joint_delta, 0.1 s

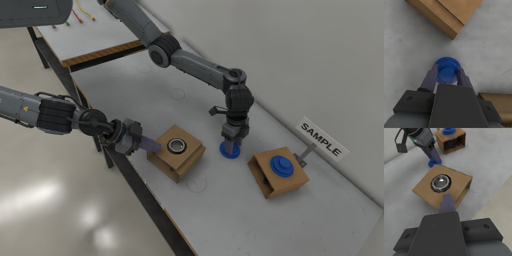R joints 62 -8 -70 55 -36 -12 54, 580 290 94, 29 78 -56, 94 -34 0, 0. L joints 46 30 19 46 -55 -80 44, 626 577 32, 24 10 -97, 38 -92 0, 49. Torso joints 407. Base. Camera 954 156 710, -52 35 -78, 40 91 14

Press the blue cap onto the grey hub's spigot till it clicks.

R500499499497500500500500 L495500498502503506500500 B500500500
